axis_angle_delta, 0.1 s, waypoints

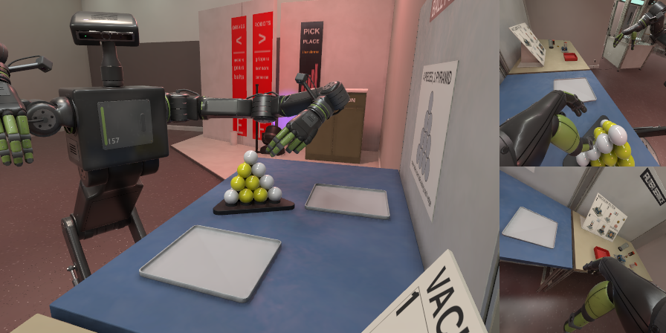R 336 -316 230, 0 0 -100, 100 0 0, 96, tips 15 -12 123, 21 106 124, 4 106 125, -13 107 122, -28 104 102. L 505 240 182, -59 -31 -75, -47 88 1, 47, tips 15 -16 124, 23 -78 125, 7 -78 125, -10 -41 64, -22 -40 59. Base. Camera 1108 -406 377, -71 65 -27, 67 74 0

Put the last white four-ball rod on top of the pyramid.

right position: 0.0 0.0 0.0; rotation: 0.08 -1.00 -0.04 0.1
left position: 1.1 -3.0 7.6; rotation: 0.45 -0.89 0.01 12.6; gripper: 4.6; thumb: 0.0 0.0 0.0; index: 0.0 -0.1 0.0; middle: 0.0 0.0 0.0; ring: 0.0 0.1 0.1; little: 0.0 0.0 0.0
base: 0.0 0.0 -0.1
